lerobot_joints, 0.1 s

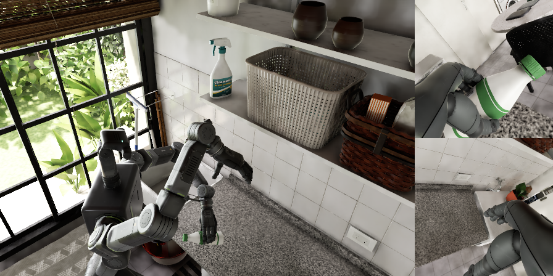R joints 134 20 -78 64 -90 106 -135, 466 -109 658, 0 0 -100, 100 0 0, 96, tips 15 -12 123, 21 106 124, 4 106 125, -13 107 122, -28 104 102. L joints 58 51 -83 109 105 -34 -40, 363 56 106, -8 -33 -94, -23 92 -31, 61, tips 15 -11 125, 21 -87 127, 4 -87 126, -13 -87 122, -27 -86 110. Torso joints 391. Camera 391 -943 1412, -1 82 -58, 100 1 0
{"right_j1.pos": 134.1, "right_j2.pos": 19.7, "right_j3.pos": -77.7, "right_j4.pos": 63.9, "right_j5.pos": -90.4, "right_j6.pos": 106.1, "right_j7.pos": -135.1, "right_grip.pos": 100, "right_thumb_x.pos": 14.9, "right_thumb_y.pos": -11.9, "right_thumb_z.pos": 123.1, "right_index_x.pos": 21.1, "right_index_y.pos": 105.6, "right_index_z.pos": 124.2, "right_middle_x.pos": 3.9, "right_middle_y.pos": 106.2, "right_middle_z.pos": 125.3, "right_ring_x.pos": -12.6, "right_ring_y.pos": 106.7, "right_ring_z.pos": 121.6, "right_little_x.pos": -28.2, "right_little_y.pos": 104.3, "right_little_z.pos": 102.2, "left_j1.pos": 58.2, "left_j2.pos": 50.7, "left_j3.pos": -82.9, "left_j4.pos": 108.9, "left_j5.pos": 105.3, "left_j6.pos": -34.0, "left_j7.pos": -39.8, "left_grip.pos": 64, "left_thumb_x.pos": 15.1, "left_thumb_y.pos": -11.2, "left_thumb_z.pos": 124.6, "left_index_x.pos": 20.7, "left_index_y.pos": -87.4, "left_index_z.pos": 127.5, "left_middle_x.pos": 4.0, "left_middle_y.pos": -87.0, "left_middle_z.pos": 125.8, "left_ring_x.pos": -12.8, "left_ring_y.pos": -87.0, "left_ring_z.pos": 122.1, "left_little_x.pos": -26.7, "left_little_y.pos": -86.4, "left_little_z.pos": 110.0, "t1.pos": 391.5}

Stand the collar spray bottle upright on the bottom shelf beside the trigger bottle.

{"right_j1.pos": 134.1, "right_j2.pos": 19.8, "right_j3.pos": -77.7, "right_j4.pos": 64.0, "right_j5.pos": -90.4, "right_j6.pos": 106.1, "right_j7.pos": -135.0, "right_grip.pos": 100, "right_thumb_x.pos": 14.9, "right_thumb_y.pos": -11.9, "right_thumb_z.pos": 123.1, "right_index_x.pos": 21.1, "right_index_y.pos": 105.6, "right_index_z.pos": 124.3, "right_middle_x.pos": 3.9, "right_middle_y.pos": 106.2, "right_middle_z.pos": 125.3, "right_ring_x.pos": -12.6, "right_ring_y.pos": 106.7, "right_ring_z.pos": 121.6, "right_little_x.pos": -28.2, "right_little_y.pos": 104.3, "right_little_z.pos": 102.2, "left_j1.pos": 56.1, "left_j2.pos": 51.9, "left_j3.pos": -81.1, "left_j4.pos": 109.3, "left_j5.pos": 107.0, "left_j6.pos": -28.9, "left_j7.pos": -36.7, "left_grip.pos": 48, "left_thumb_x.pos": 13.6, "left_thumb_y.pos": -41.3, "left_thumb_z.pos": 118.6, "left_index_x.pos": 20.7, "left_index_y.pos": -81.8, "left_index_z.pos": 128.0, "left_middle_x.pos": 4.9, "left_middle_y.pos": -66.7, "left_middle_z.pos": 122.3, "left_ring_x.pos": -12.4, "left_ring_y.pos": -81.7, "left_ring_z.pos": 121.8, "left_little_x.pos": -27.7, "left_little_y.pos": -89.3, "left_little_z.pos": 108.9, "t1.pos": 391.6}
